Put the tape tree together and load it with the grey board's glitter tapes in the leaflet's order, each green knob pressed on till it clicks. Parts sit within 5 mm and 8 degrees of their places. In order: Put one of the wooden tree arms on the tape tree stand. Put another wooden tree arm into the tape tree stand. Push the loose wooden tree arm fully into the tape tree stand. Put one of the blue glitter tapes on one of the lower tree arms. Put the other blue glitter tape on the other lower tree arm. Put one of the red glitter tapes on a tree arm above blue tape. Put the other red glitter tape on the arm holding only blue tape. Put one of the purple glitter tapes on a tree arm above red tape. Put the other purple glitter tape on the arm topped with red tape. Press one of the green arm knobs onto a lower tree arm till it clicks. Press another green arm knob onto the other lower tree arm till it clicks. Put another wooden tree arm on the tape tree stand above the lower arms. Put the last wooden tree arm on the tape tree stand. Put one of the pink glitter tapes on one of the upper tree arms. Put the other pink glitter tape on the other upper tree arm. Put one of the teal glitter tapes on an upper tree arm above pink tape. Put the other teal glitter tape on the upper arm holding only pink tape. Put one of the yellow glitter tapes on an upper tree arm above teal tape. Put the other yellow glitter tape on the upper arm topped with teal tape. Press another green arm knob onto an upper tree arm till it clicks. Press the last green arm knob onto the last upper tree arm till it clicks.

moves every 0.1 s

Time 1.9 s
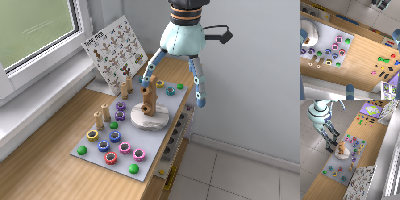C540 R515577361500600500448500415142t500418647i571541647m429541647e565497293

hold
B500499500
B501497501
B501494501
B502490502
B502486502
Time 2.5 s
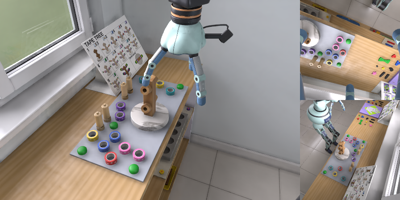C540 R516577363500600501448500415142t500418647i571541647m429541647e566497295

B503483503
B503480504
B504478504
B504476504
B505473505
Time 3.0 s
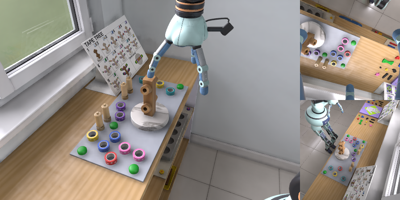C540 R519577373500600501449500414142t500418647i571541647m429541647e570497306

B505470506
B506468506
B506467506
B506465506
B506464507
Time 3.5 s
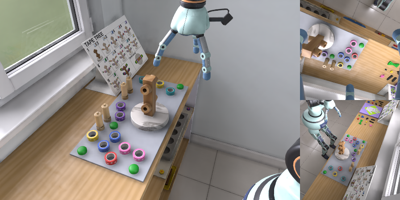C540 R523577389500600500451500413142t500418647i571541647m429541647e576497322

B507463507
B507461507
B507461507
B507461508
B507460508
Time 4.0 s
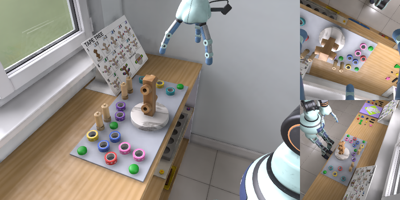C540 R528577407500600501454500411142t500418647i571541647m429541647e583497342

B507461507
B507461507
B507462507
B506464507
B506465506
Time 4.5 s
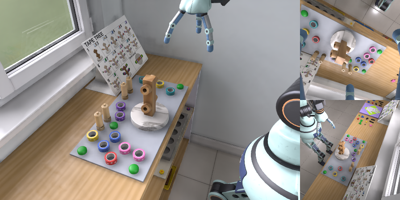C540 R533578426500600500456500410142t500418647i571541647m429541647e589497363

B506467506
B506468506
B505471506
B505473505
B504475504
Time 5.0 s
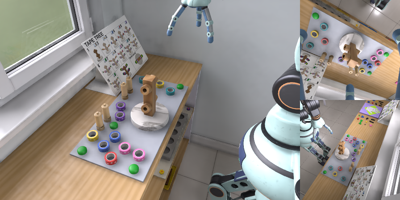C540 R536578441500600500458500409142t500418647i571541647m429541647e593497379

B504477504
B503481504
B503484503
B502487502
B502490502
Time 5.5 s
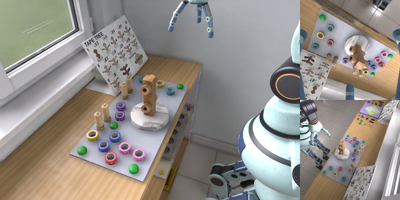C540 R538577450500600500459500409142t500418647i571541647m429541647e596497389

B501493501
hold
hold
hold
hold
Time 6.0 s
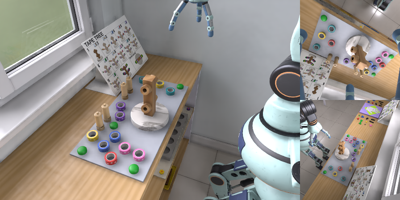C540 R538577451500600500459500409142t500418647i571541647m429541647e596497390

hold
hold
hold
R499501500t500501500i499500500m501500500
R494506503t500512500i490494500m510494500
R488513506
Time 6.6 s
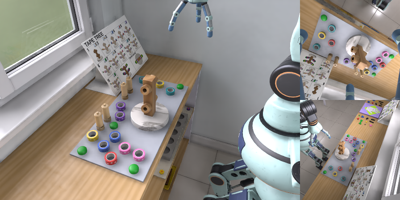C540 R537578452500600500459500409142t500421647i568539647m432539647e595497391

R479521510t500511499i491495499m509495499
R472528513500501500500t500507499i491495499m509495499
R467533515t500506500i490495500m510495500
R464537517t500505500i490494500m510494500
R462538518t500506500i489494500m511494500
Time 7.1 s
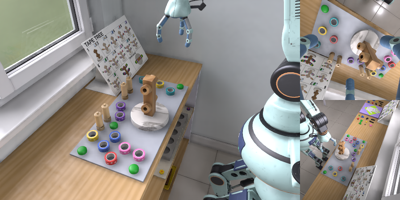C540 R522594459500600500458500409108t500436647i552530647m448530647e581501405

R463537517500501501500t500507500i490494500m510494500
R463538517t500508500i490494500m510494500
R463538518501501501500t500508500i490494500m510494500
R462538518t500508500i491494500m509494500
R462538517t500509500i496497500m504497500
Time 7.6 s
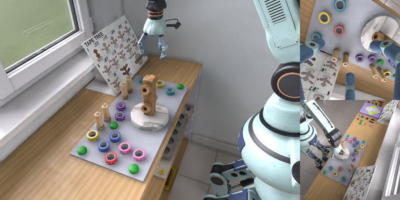C540 R502614468500600500457500410078t500447646i538522647m462522647e562514420

R463538518501501501500t500509500i496498500m504498500
R463538518t500511500
R463537518500501501500t500507499i488493497m512493497
R464536517t500504500i499499500m501499500
R467533516t500508499i490494498m510494498
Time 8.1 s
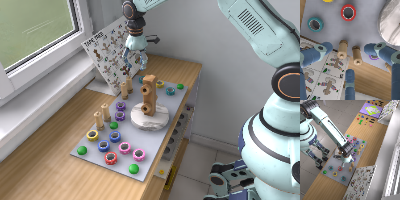C540 R482634478501600499456500410056t500460646i529517645m471517645e544535432

R472529513501501501500t500501500i505503501m495503501
R480520510
R487513506
R493506503t500499501
hold
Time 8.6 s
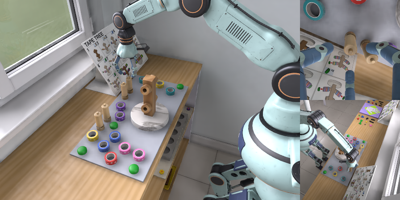C540 R472644482500600500455500411062t500461646i534519646m466519646e537549436

R500500501
hold
hold
hold
R498508499t500506499i496498500m504498500
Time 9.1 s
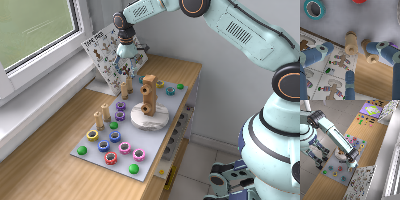C540 R472644482500600500455500411062t500461647i534519646m466519646e537548436

R497517498
R497526498t500505500
R498531499t500500501i499500500m501500500
R499530500t500507499i491495498m509495498
R500524500t500501500i498499500m502499500
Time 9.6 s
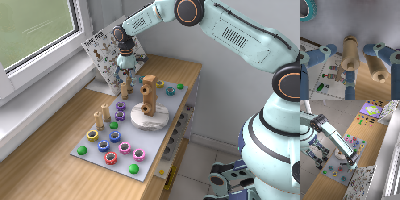C540 R470658482500600500455500411047t500469646i527516646m473516646e534556438

R500516500t500509497i491494497m509494497
R500509500t500498500i502501501m498501501
R500504500
Rt500495502
Rt500498501
R500499500
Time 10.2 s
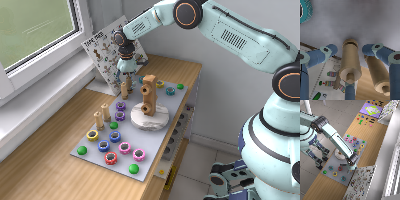C540 R470662482500600500455500411048t500468647i528516646m472516646e533559438

hold
hold
Rt500512500i490494500m510494500
hold
Rt500512500i490494500m510494500
Rt500504499i496498499m504498499
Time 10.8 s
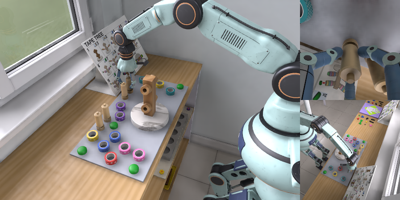C540 R470662482500600500455500411028t500479647i519511647m481511647e533559438

Rt500514494i484491492m516491492
Rt500523487i472484481m528484481
Rt500528484i467481475m533481475
Rt500527483i467481474m533481474
R500496500i467481474
R500490500t500527483i466481473m534480473
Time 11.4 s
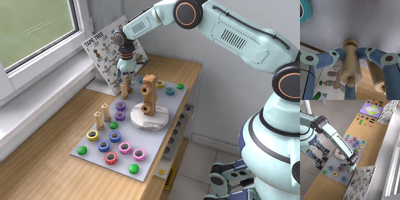C540 R470661482500600500455500411022t500482645i517510645m483510645e533558438

R500483500499501499500t500527483m534480472
R501478499497502499500i465480471m535479471
R504475498493505499500t500528482m535479470
R511474495489508499500i464480470m536479470
R516478493486510498500
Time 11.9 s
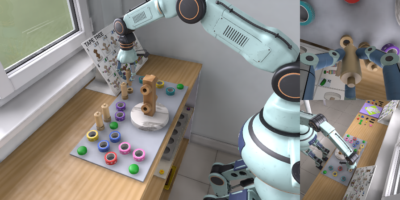C540 R473650480501600491449493415022t500483645i517510645m483510645e536553439

R519483490485510498500
R520488489484510498500
R521492489484510498500
R521496490484511498500
R520498490485511498500
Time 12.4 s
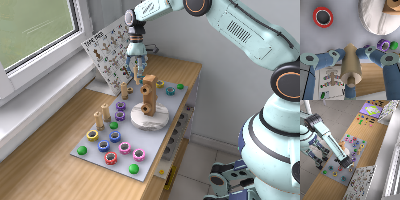C540 R483643474500593464433473431022t500483645i517510645m483510645e542550444

R520499490484510498500
R519500490484510498500
R518501491485510498500
R517502491485511498500
R516503492485510498500
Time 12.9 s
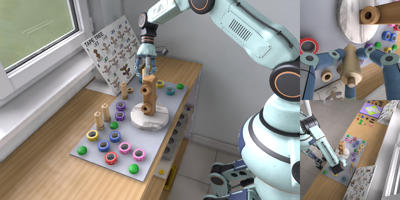C540 R493643468493580440420460456022t500483645i517510645m483510645e547551449

R516504492484510498500
R515504492484510498500
R515504492485511498500
R514504493485511498500
R514504494485510498500
